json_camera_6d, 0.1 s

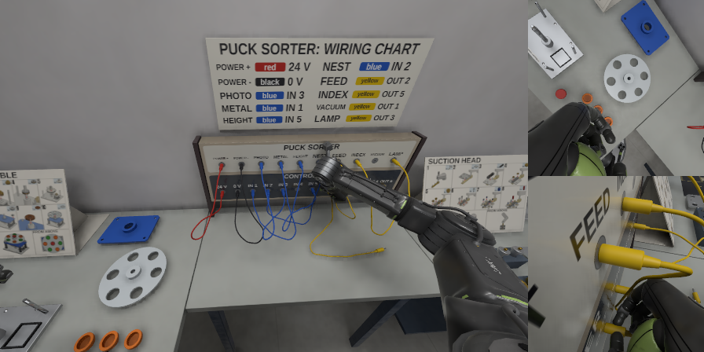R 247 61 727, -18 37 91, 98 18 12, 1, tips 15 35 106, 18 56 110, 7 46 63, -10 43 55, -23 42 51. L -379 146 277, 85 27 46, 53 -53 -66, 14, tips 17 -26 107, 17 -67 107, 6 -44 74, -10 -40 66, -21 -39 60. Base. Head -17 36. Camera 609, 0 -81 -59
{"right": {"position": [0.247, 0.061, 0.727], "rotation": [0.117, -0.913, 0.391, 0.977, 0.175, 0.118], "gripper": 0.001, "thumb": [0.015, 0.035, 0.106], "index": [0.018, 0.056, 0.110], "middle": [0.007, 0.046, 0.063], "ring": [-0.010, 0.043, 0.055], "little": [-0.023, 0.042, 0.051]}, "left": {"position": [-0.379, 0.146, 0.277], "rotation": [-0.062, -0.804, 0.591, 0.529, -0.529, -0.664], "gripper": 0.014, "thumb": [0.017, -0.026, 0.107], "index": [0.017, -0.067, 0.107], "middle": [0.006, -0.044, 0.074], "ring": [-0.010, -0.040, 0.066], "little": [-0.021, -0.039, 0.060]}, "base": [0.000, 0.000, 0.000], "head": [-0.297, 0.627]}

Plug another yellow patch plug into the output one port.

{"right": {"position": [0.248, 0.061, 0.726], "rotation": [0.117, -0.912, 0.393, 0.977, 0.176, 0.118], "gripper": 0.000, "thumb": [0.019, 0.053, 0.096], "index": [0.023, 0.038, 0.096], "middle": [0.007, 0.046, 0.063], "ring": [-0.011, 0.043, 0.056], "little": [-0.022, 0.042, 0.051]}, "left": {"position": [-0.379, 0.146, 0.277], "rotation": [-0.062, -0.804, 0.591, 0.529, -0.529, -0.664], "gripper": 0.014, "thumb": [0.017, -0.027, 0.107], "index": [0.017, -0.067, 0.107], "middle": [0.006, -0.044, 0.075], "ring": [-0.010, -0.040, 0.066], "little": [-0.021, -0.039, 0.060]}, "base": [0.000, 0.000, 0.000], "head": [-0.297, 0.627]}
